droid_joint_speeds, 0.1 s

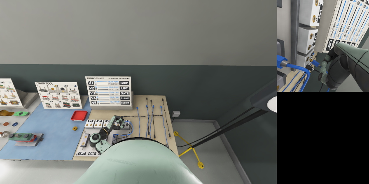R joints -55 -5 102 -71 -93 9, 447 117 120, 23 -88 -41, 97 25 0, 0, tips 22 45 130, 25 62 131, 8 54 75, -13 52 67. Torso joints 705. Base. Head 0 49. Camera 108 0 903, 66 0 -75, 0 -100 0

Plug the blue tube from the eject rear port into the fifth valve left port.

[-0.01, 0.01, -0.08, 0.00, 0.01, 0.06, 1.00, 0.000, 0.000, 0.000, 0.000, 0.000, 0.000, 0.000, 0.000, 0.000, 0.000, 0.000, 0.000, 0.000, 0.000, 0.000, 0.00, 0.00, 0.00]
